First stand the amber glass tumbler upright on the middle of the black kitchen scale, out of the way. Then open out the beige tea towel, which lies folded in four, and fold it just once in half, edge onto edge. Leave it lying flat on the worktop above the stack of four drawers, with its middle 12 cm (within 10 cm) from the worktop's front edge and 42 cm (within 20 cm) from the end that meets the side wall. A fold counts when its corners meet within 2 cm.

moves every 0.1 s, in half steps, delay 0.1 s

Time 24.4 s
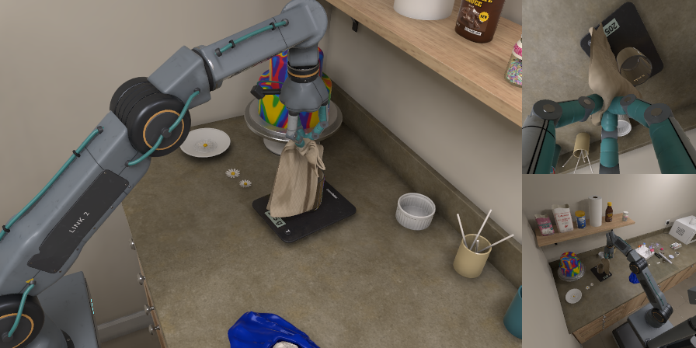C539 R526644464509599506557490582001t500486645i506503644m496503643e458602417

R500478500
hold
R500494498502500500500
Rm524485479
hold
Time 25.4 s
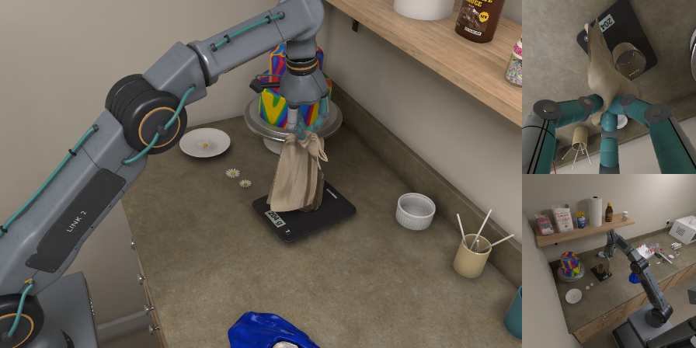C539 R527640465512599509557486581001t500486645i506503644m496503643e457600416

R498452500508504490500
R498454500508504490500
R498454500508504490500
R498452500508504490500
R498452500510504490500
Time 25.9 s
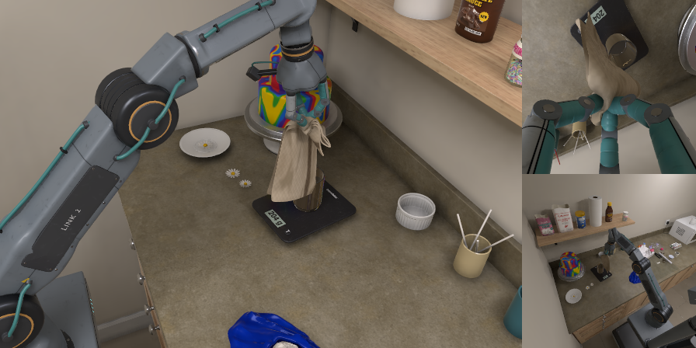C539 R527631466519597513558478579001t500486645i506503644m496503643e454597415

R500452500510504490500
R500452498510504490500
R500452498510504490500
R500454498508504490500
R500464498507502493500
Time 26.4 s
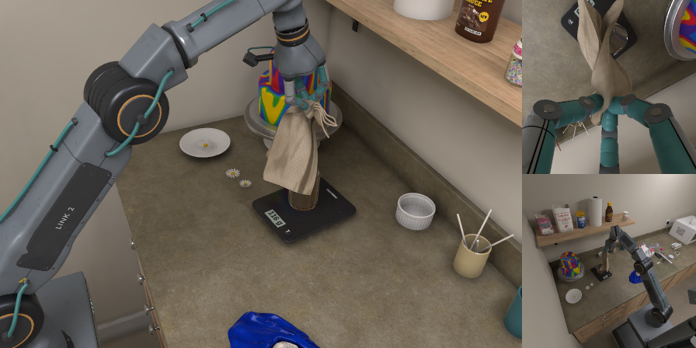C539 R527622466527594519558469575001t500486645i506502644m496503643e451593412

hold
hold
hold
hold
hold
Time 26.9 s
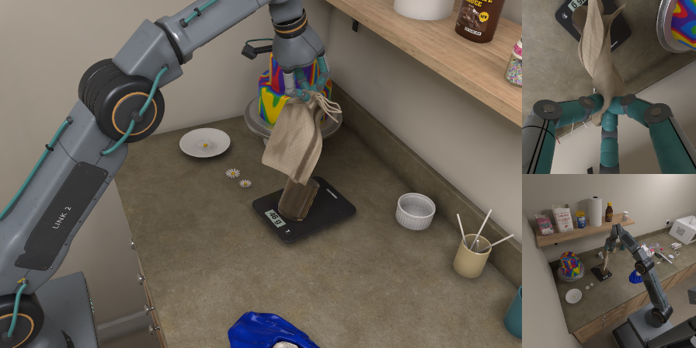C539 R527619466529593521557466574001t500486645i506502644m496503643e450593412

hold
hold
hold
hold
hold
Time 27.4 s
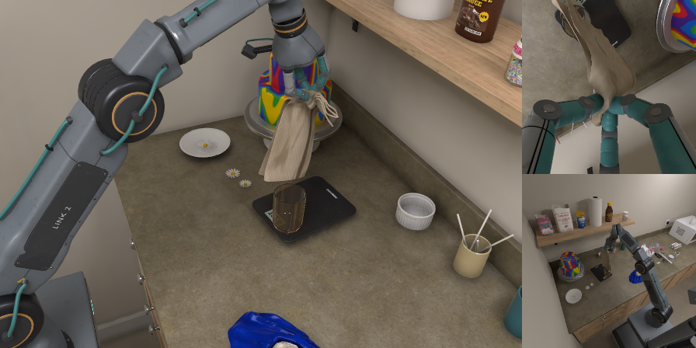C539 R527619466529593521557466574001t500486644i506502644m496503643e450593412

hold
hold
hold
hold
hold
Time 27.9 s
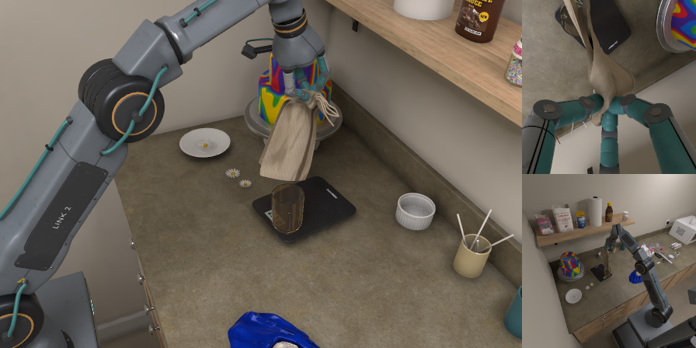C539 R527619466529593521557466574001t500486644i506502644m496503643e450593412

hold
hold
hold
hold
hold
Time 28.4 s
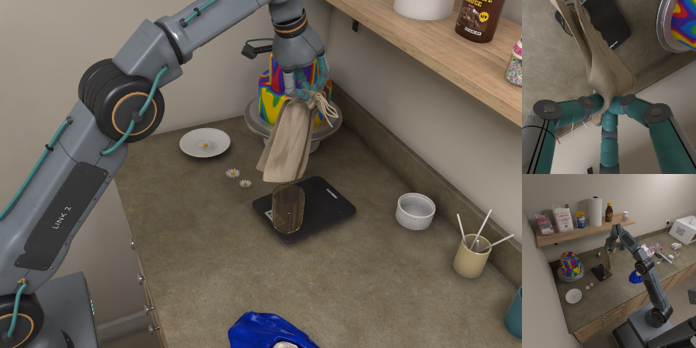C539 R527619466529593521557466574001t500486644i506502644m496503643e450593412

hold
hold
hold
hold
hold
